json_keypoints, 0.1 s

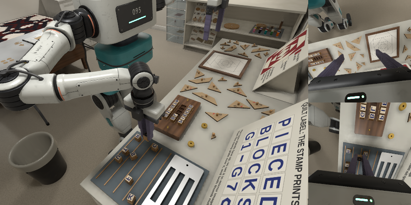R 404 -264 868, 0 0 -100, 100 9 0, 18. L 339 340 1037, 0 0 -100, 0 100 0, 128. Base. Camera 691 -540 1387, -49 56 -67, 77 63 -4
{"right": {"points": [404.3, -264.0, 987.6, 385.2, -265.7, 867.6, 423.1, -262.1, 867.5]}, "left": {"points": [339.2, 339.9, 1157.1, 339.1, 414.0, 1037.2, 339.3, 266.0, 1037.1]}, "base": [0.0, 0.0, 0.000]}

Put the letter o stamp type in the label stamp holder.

{"right": {"points": [405.1, -215.2, 988.5, 390.0, -216.7, 868.6, 420.0, -213.6, 868.5]}, "left": {"points": [339.2, 340.1, 1157.0, 339.1, 414.1, 1037.0, 339.4, 266.1, 1037.0]}, "base": [-0.1, 0.0, 0.000]}
